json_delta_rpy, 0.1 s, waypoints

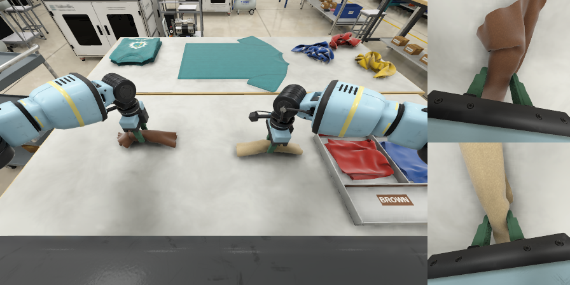R 533 -208 862, 0 0 -100, 100 0 0, 28. L 589 278 864, 0 0 -100, 100 0 0, 42. Base. Head 0 52. Camera 162 0 1360, 61 0 -79, 0 -100 0

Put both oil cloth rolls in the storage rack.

{"right": {"position": {"x": 0.0, "y": 0.0, "z": 10.0}, "rotation": {"roll": 0.3, "pitch": -0.1, "yaw": 0.1}, "grip": 0.16}, "left": {"position": {"x": 0.0, "y": 0.0, "z": 10.0}, "rotation": {"roll": 0.1, "pitch": 0.2, "yaw": -0.4}, "grip": 0.29}, "head": {"pan": -0.9, "tilt": -0.6}}
